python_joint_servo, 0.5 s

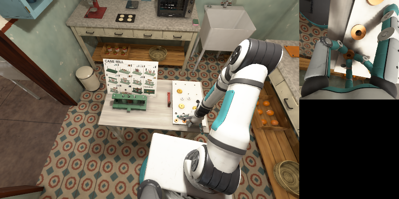R joints 8 51 129 6 1 14, 400 -48 2, 0 0 -100, 89 -46 0, 24, tips 0 -20 132, 105 -34 136, 12 16 132, -12 16 132, -102 -33 138. Torso joints 869. Base. Camera 8 200 926, 49 10 -87, 20 -98 0
arm.servo_j([0.144, 0.882, 2.243, 0.096, 0.017, 0.242])
arm.gripper.move(0.024)
arm.move_thumb(0.000, -0.020, 0.132)
arm.move_index(0.105, -0.034, 0.136)
arm.move_middle(0.012, 0.016, 0.132)
arm.move_ring(-0.012, 0.016, 0.132)
arm.move_little(-0.102, -0.033, 0.138)
torso.move(0.869)
base.move(0.000, 0.000, 0.000)

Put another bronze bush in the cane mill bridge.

arm.servo_j([0.099, 0.690, 2.332, 0.013, 0.119, 0.337])
arm.gripper.move(0.009)
arm.move_thumb(0.000, -0.015, 0.128)
arm.move_index(0.098, -0.032, 0.141)
arm.move_middle(0.009, 0.011, 0.129)
arm.move_ring(-0.009, 0.012, 0.129)
arm.move_little(-0.094, -0.031, 0.143)
